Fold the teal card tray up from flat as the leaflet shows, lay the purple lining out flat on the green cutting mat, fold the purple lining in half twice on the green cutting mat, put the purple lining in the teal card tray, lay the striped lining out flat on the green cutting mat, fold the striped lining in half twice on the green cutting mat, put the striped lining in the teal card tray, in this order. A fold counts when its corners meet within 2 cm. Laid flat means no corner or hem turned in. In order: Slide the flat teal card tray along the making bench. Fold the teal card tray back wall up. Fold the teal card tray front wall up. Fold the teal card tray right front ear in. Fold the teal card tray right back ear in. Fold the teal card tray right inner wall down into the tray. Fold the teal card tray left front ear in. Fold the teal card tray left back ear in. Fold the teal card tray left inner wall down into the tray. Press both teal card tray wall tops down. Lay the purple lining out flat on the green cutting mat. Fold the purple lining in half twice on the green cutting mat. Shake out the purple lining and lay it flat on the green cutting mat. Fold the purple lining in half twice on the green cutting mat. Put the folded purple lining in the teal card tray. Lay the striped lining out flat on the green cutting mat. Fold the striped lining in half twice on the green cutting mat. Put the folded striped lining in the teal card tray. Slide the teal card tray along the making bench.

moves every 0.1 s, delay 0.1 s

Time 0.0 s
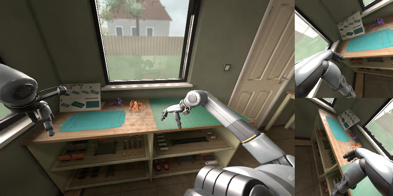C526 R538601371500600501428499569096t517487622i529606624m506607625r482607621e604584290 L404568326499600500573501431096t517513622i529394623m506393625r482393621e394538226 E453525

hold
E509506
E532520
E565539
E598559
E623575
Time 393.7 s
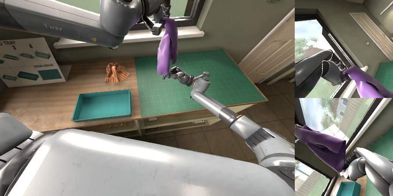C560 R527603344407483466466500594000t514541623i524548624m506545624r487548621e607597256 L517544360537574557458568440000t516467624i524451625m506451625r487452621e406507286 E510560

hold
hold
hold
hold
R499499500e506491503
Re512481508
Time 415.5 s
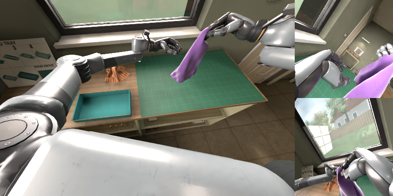C560 R561554353409542500492483598000t513543623i524548624m506546624r487548621e623522246 L542589376578522442440505420025t517474624i525432625m506432624r486432621e433570319 E510560

hold
hold
hold
L502501498
L505501495
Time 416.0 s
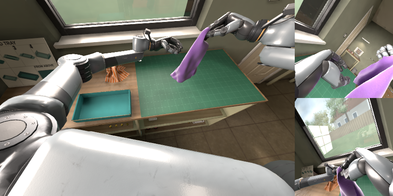C560 R561554353409542499492483598000t513543623i524548624m506546624r487548621e623522246 L543588376579522442440505420025t517474624i525432625m506432624r486432621e434569319 E510560

L507501493
L508501492
L510500490
L511500490
L511501489
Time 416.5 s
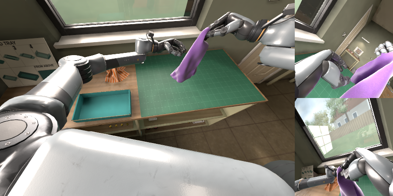C560 R561554353409542499492483598000t513543623i524548624m506546624r487548621e623522246 L548589371579522442440505420025t517474624i525432625m506432624r486432621e434571319 E510560

L511502489
L511502490
L511502491
L511502492
L510502492
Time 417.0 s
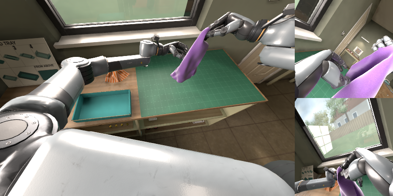C560 R561554353409542499492483598000t513543623i524548624m506546624r487548621e623522246 L554590367579522442440505420025t517474624i525432625m506432624r486432621e435572319 E510560

L508502493
L506502495
hold
hold
hold
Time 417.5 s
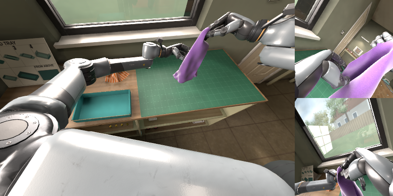C560 R561554353409542499492483598000t513543623i524548624m506546624r487548621e623522246 L557591364579522442440505420025t517474624i525432625m506432624r486432621e437573318 E510560

hold
hold
hold
hold
hold
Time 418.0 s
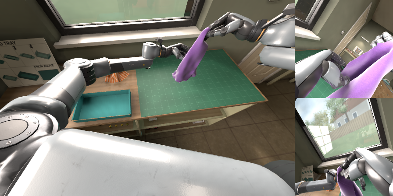C560 R561554353409542499492483598000t513543623i524548624m506546624r487548621e623522246 L557591364579522442440505420025t517474624i525432625m506432624r486432621e437573318 E510560

hold
hold
hold
hold
hold
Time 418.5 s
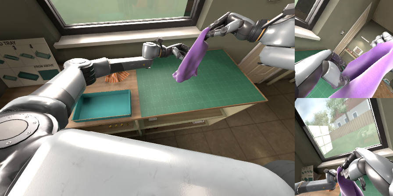C560 R561554353409542499492483598000t513543623i524548624m506546624r487548621e623522246 L557591364579522442440505420025t517474624i525432625m506432624r486432621e437573318 E510560

hold
hold
hold
hold
hold
hold
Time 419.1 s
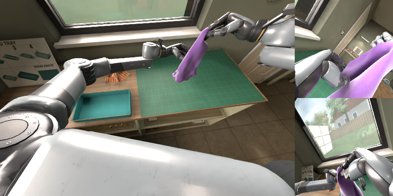C560 R561554353409542499492483598000t513543623i524548624m506546624r487548621e623522246 L557591364579522442440505420025t517474624i525432625m506432624r486432621e437573318 E510560

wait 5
Lt500499500i500502500r500501500
Lt500495500i499505500m500504500r500504500
Li499506500r500504500
Lt500495500i499506500m500504500r500505500
Lt500496500i499506500m500504500r500505500
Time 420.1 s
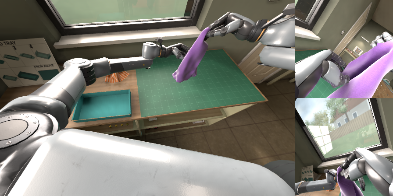C560 R561554353409542499492483598000t513543623i524548624m506546624r487548621e623522246 L557591364579522442440505420017t517470624i525437625m506435624r486435621e437573318 E510560

Lt500496500i499506500m500504500r500505500
Lt500496500i499506500m500504500r500505500
Lt499496500i499506499m500504500r500505500
Lt499496500i499507499m500504500r500505500
Lt500496500i499506499m500505500r500505500
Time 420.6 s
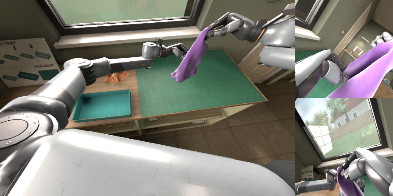C560 R561554353409542499492483598000t513543623i524548624m506546624r487548621e623522246 L557591364579522442440505420004t517464624i524446625m506441624r487443621e437573318 E510560

Lt500495500m500505500r500505500
Lt500494500i500504499m500505500r500505500
Lt501493499m500505500r500505500
Lt501492499m500505500r500504500
Lt501496499i500502499m500505500
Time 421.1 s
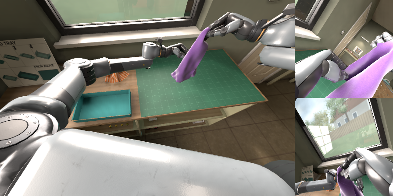C560 R561554353409542499492483598000t513543623i524548624m506546624r487548621e623522246 L557591364579522442440505420000t516462625i524448625m506449625r487451621e437573318 E510560

Lt502488497i499507498m500502499
Lt503477492i499514495m500505497r500501500
Lt505468486i498520492m500507495
Lt505467484i498520491m500508495
Lm500509495
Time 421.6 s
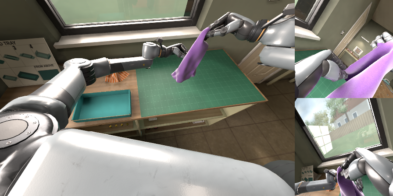C560 R561554353409542499492483598000t513543623i524548624m506546624r487548621e623522246 L557591364579522442440505420000t515459624i524449625m506450625r487452621e437573318 E510560

L500500500
L499500499t507469486
Rr500496498 L497500500
hold
L498500499
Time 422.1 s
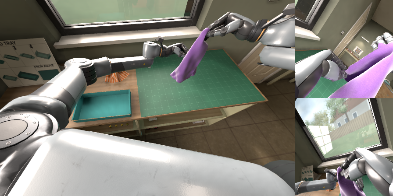C560 R561554353409542499492483598000t513543623i524548624m506546624r488546620e623522246 L558591365579522443440505420000t513457624i524450625m506449624r487453621e437573319 E510560

L499501501500500500500
hold
hold
L501499499
hold
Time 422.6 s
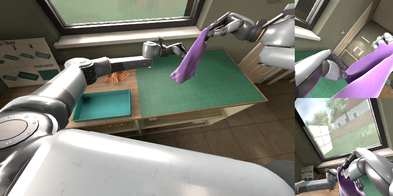C560 R561554353409542499492483598000t513543623i524548624m506546624r488544619e623522246 L558591365579522443440505420000t513457624i524450625m506449625r487453621e438573319 E510560

hold
hold
hold
L500500500
hold
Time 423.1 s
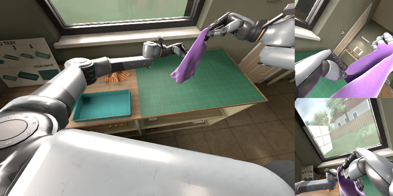C560 R561554353409542499492483598000t513543623i524548624m506546624r488544619e623522246 L558591365579522442440505420000t513457624i524450625m506449625r487453621e437573319 E510560

hold
hold
hold
hold
hold
